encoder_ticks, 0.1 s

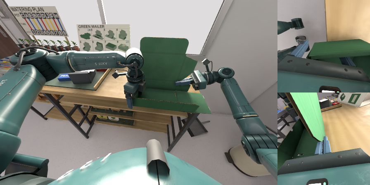R joints 46 29 -21 72 107 -88 113, 547 -141 59, 0 95 -31, 100 0 -1, 2. L joints 95 28 -92 104 -87 90 -33, 429 73 24, 2 0 -100, 95 -31 1, 96. Torso joints 255. Base. Head 8 43. Camera 111 12 369, 72 10 -68, 14 -99 0
2577,2378,1810,2870,3269,1046,3329,2,3124,2369,1006,3229,1060,3066,1675,96,255,0,0,2048,2140,2537

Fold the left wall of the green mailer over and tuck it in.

2576,2377,1808,2868,3266,1046,3325,0,3124,2387,1001,3246,1018,3054,1536,87,255,0,0,2048,2138,2536
